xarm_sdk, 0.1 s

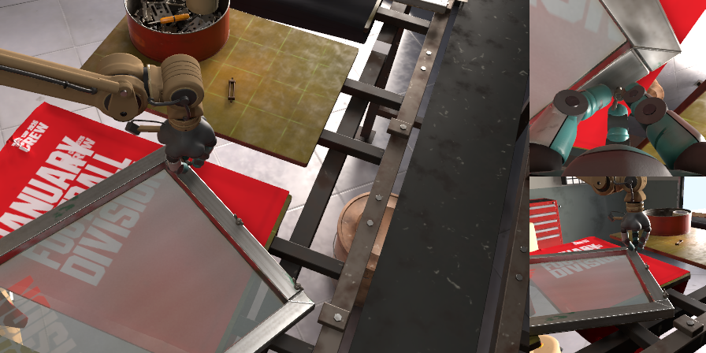R 732 -158 57, 0 0 -100, 79 61 0, 15, tips 0 -19 120, 16 9 123, -15 9 123. Camera 542 -850 1001, 27 52 -81, 92 -39 6
arm.set_servo_cartesian([732.3, -157.5, 56.6, 179.8, 0.0, 127.8])
arm.set_gripper_position(95)
arm.move_thumb(0.0, -18.5, 120.1)
arm.move_index(15.6, 9.0, 123.1)
arm.move_middle(-14.8, 8.5, 122.7)

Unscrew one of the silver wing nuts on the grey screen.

arm.set_servo_cartesian([730.8, -158.2, 56.0, 179.8, 0.0, 154.8])
arm.set_gripper_position(81)
arm.move_thumb(0.0, -18.0, 119.8)
arm.move_index(15.7, 8.9, 123.1)
arm.move_middle(-14.1, 8.7, 122.9)
